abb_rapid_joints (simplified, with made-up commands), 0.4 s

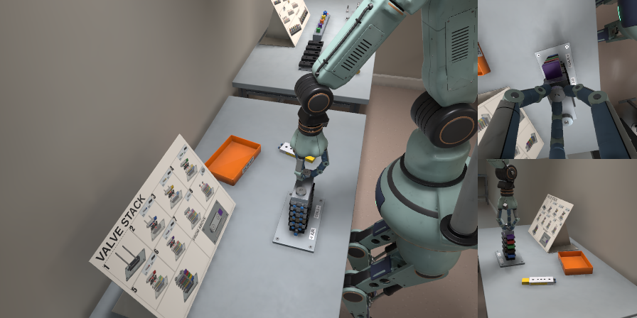R joints -24 3 134 -5 36 -106, 285 130 182, -1 0 -100, -69 72 1, 21, tips 0 -19 146, 15 11 147, -16 8 146. Torso joints 282. Base. Camera 208 827 887, 27 -68 -68, -95 -31 -6
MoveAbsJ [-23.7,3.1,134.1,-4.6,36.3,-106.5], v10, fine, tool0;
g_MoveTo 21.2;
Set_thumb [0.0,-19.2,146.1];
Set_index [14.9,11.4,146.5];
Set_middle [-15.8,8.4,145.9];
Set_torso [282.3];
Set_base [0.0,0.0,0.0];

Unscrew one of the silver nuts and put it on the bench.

MoveAbsJ [-23.7,3.0,134.1,-5.0,36.5,-160.1], v10, fine, tool0;
g_MoveTo 6.5;
Set_thumb [0.0,-6.7,140.7];
Set_index [-2.3,-2.8,135.6];
Set_middle [1.1,1.2,136.9];
Set_base [0.0,-0.1,0.0];
